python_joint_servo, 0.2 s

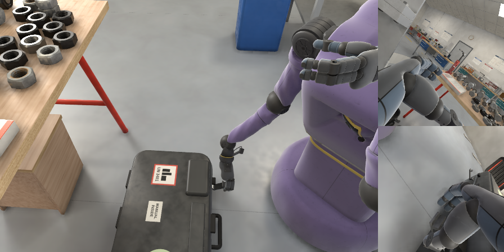R joints 20 9 22 47 69 -46 -130, 387 -351 132, 11 -12 -99, 57 82 -4, 59, tips 17 3 106, 26 78 106, 7 78 106. L joints 94 -23 -34 123 -2 -103 102, 550 -97 1021, 36 -92 -15, -93 -35 -10, 83, tips 17 11 104, 26 -92 107, 7 -92 107. Torso joints 6. Camera 982 74 1296, -44 -51 -74, -75 66 0
right.servo_j([0.341, 0.159, 0.379, 0.813, 1.205, -0.807, -2.272])
right.gripper.move(0.059)
right.move_thumb(0.017, 0.003, 0.106)
right.move_index(0.026, 0.078, 0.106)
right.move_middle(0.007, 0.078, 0.106)
left.servo_j([1.636, -0.409, -0.599, 2.141, -0.037, -1.795, 1.775])
left.gripper.move(0.083)
left.move_thumb(0.017, 0.011, 0.104)
left.move_index(0.026, -0.092, 0.107)
left.move_middle(0.007, -0.092, 0.107)
torso.move(0.006)

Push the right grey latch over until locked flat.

right.servo_j([0.341, 0.135, 0.394, 0.746, 1.201, -0.742, -2.260])
right.gripper.move(0.058)
right.move_index(0.026, 0.077, 0.106)
right.move_middle(0.007, 0.077, 0.106)
